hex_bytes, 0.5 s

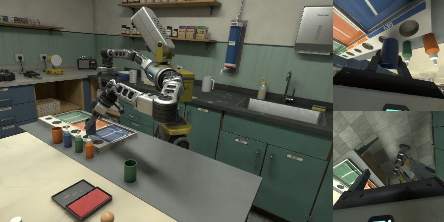R -368 303 1388, 6 100 -6, 76 0 65, 109. L -320 371 860, -56 82 -10, 17 0 -98, 43. Base. Camera 466, 2 31 95, 100 -7 0

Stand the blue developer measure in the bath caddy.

80080080080080080002C9B698C7DF7F98027F5A68800800800
